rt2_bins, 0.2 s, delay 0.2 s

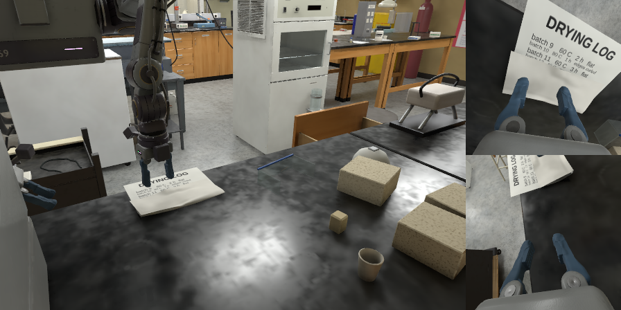R 330 -58 971, 0 71 -71, 100 1 0, 30. L 360 181 973, 0 1 -100, -16 99 1, 46. Base. Camera 1043 4 1362, -78 44 -44, 49 87 0

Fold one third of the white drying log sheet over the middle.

0 128 128 128 128 128 128 148 122 136 130 129 129 66 92 128 128 128
